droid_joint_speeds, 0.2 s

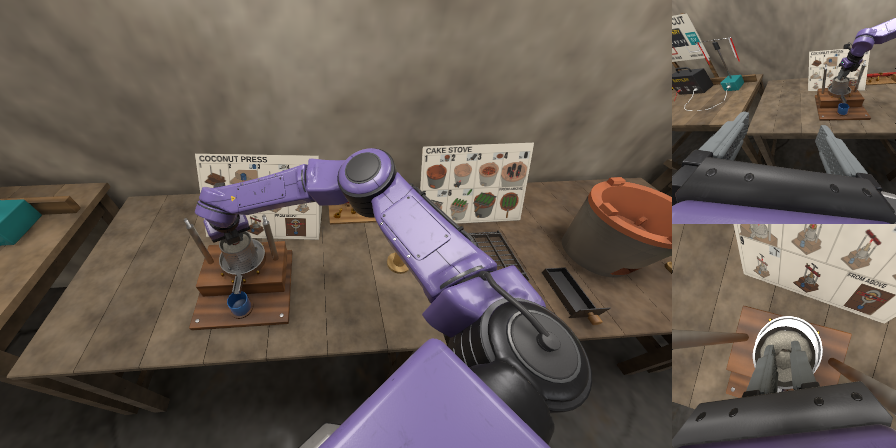R joints 96 18 62 67 66 67 46, 677 -123 187, 38 -6 -92, -16 -99 0, 22. L joints 143 4 -72 137 -136 133 138, 346 429 397, 85 -42 -32, -51 -81 -29, 94. Torso joints 781. Base. Head -38 47. Camera 113 -49 776, 53 -42 -74, -62 -79 0

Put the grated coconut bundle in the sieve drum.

[-0.15, -0.06, -0.02, -0.11, -0.04, -0.12, 0.06, 1.00, 0.00, 0.00, 0.00, 0.00, 0.00, 0.00, 0.00, 0.00, 0.000, 0.000, 0.000, 0.00, 0.00, 0.00]
